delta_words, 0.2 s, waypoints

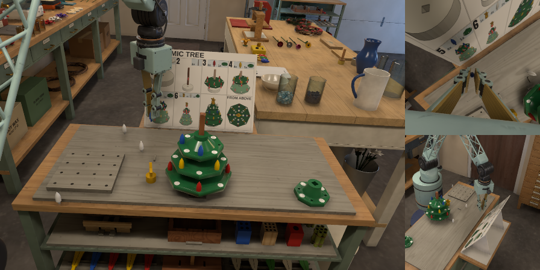R -145 520 995, 1 100 1, 73 0 -68, 13. Camera 613, 3 52 85, 100 -6 0

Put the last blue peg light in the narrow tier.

R right 28 up 52 near 36 cw 6 close 4
